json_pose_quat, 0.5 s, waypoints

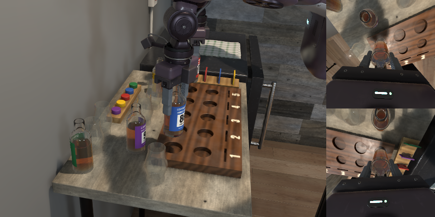R 447 -204 1000, 0 0 -100, 30 -96 0, 49. L 449 167 1014, 0 0 -100, -47 -88 0, 50. Base. Camera 351 894 1414, 15 -86 -49, -98 -19 4
{"right": {"position": [0.447, -0.204, 1.000], "rotation": [0.000, 0.989, 0.149, -0.001], "gripper": 0.049}, "left": {"position": [0.449, 0.167, 1.014], "rotation": [0.001, -0.970, 0.242, 0.001], "gripper": 0.050}, "base": [0.000, 0.000, 0.000]}

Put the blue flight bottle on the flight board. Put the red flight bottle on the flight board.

{"right": {"position": [0.447, -0.204, 0.980], "rotation": [0.001, 0.994, 0.108, 0.001], "gripper": 0.039}, "left": {"position": [0.447, 0.164, 0.990], "rotation": [0.001, -0.995, 0.103, -0.001], "gripper": 0.040}, "base": [-0.001, 0.000, 0.000]}
